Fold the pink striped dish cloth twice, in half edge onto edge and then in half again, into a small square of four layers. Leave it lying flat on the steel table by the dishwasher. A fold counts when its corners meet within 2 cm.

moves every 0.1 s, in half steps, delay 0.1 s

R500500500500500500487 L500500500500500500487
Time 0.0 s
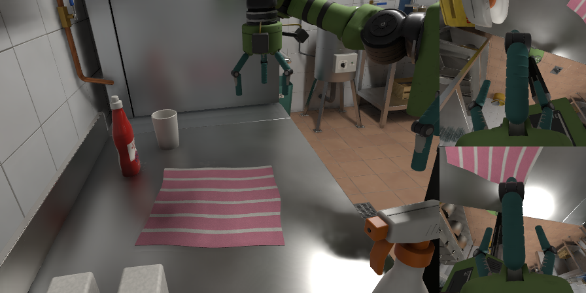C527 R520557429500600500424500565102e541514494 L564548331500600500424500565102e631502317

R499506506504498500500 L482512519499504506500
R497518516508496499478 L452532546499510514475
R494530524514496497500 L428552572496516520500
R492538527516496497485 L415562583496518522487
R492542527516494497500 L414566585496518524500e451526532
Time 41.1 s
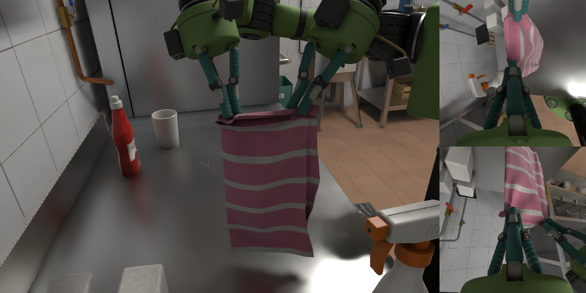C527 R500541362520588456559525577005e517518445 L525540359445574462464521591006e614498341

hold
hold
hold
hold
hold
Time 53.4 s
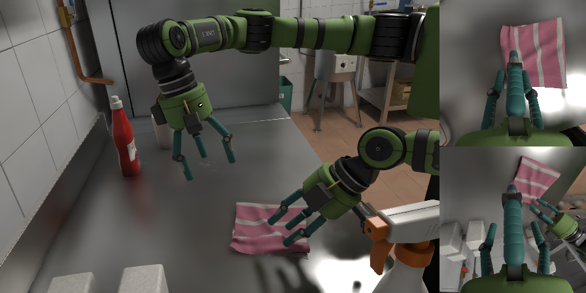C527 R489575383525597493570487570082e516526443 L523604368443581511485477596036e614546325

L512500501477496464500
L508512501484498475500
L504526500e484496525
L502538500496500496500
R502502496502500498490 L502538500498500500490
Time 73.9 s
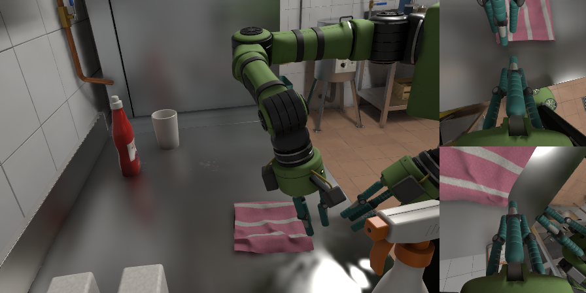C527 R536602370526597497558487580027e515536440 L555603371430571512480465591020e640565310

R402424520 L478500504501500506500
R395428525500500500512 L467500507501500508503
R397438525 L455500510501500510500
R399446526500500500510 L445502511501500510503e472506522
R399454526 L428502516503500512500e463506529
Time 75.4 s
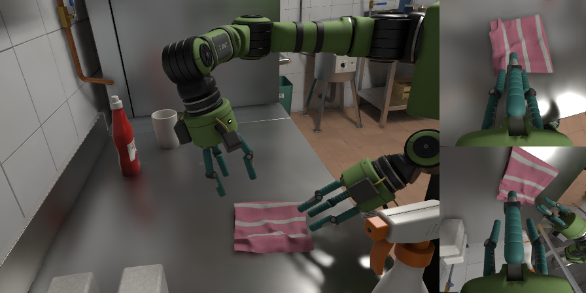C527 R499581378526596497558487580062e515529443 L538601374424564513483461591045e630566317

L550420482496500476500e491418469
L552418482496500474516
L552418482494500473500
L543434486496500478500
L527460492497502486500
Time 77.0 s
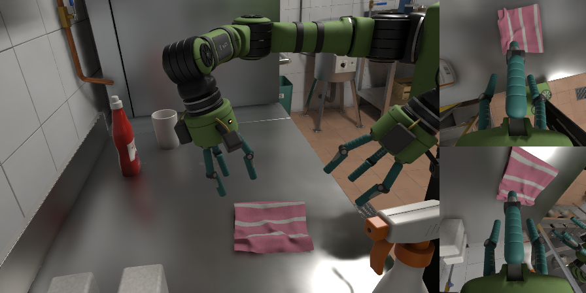C527 R500581378526597497558487580062e515529443 L550581370439579511477469592071e629547311

done
